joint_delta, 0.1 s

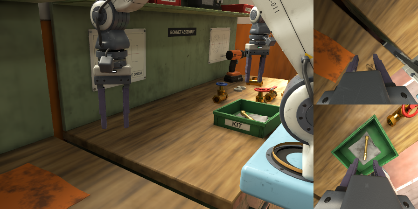R joints 36 11 118 0 50 10, 562 -390 1032, 1 0 -100, -72 -69 0, 40. L joints 9 22 107 0 52 -54, 680 250 1011, 0 0 -100, -71 -71 0, 41. Torso joints 717. Camera 245 647 1237, 59 -75 -29, -79 -62 1

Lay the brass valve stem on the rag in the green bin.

done
